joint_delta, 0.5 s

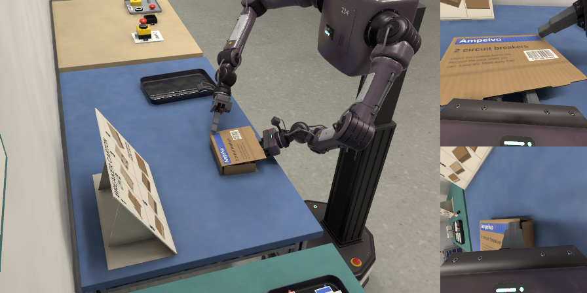R joints 54 55 -93 97 -13 -2 -50, 514 -104 62, 42 62 -66, -8 -70 -71, 0. L joints 42 27 -124 94 61 -41 -127, 422 2 16, 83 -34 -44, -37 -93 0, 30. Torso joints 855. Base. Camera 999 1229 1029, -29 -75 -59, -94 33 4

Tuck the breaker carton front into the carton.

R493498496500502498497500 L500503503498473492516500 T499 B500500500
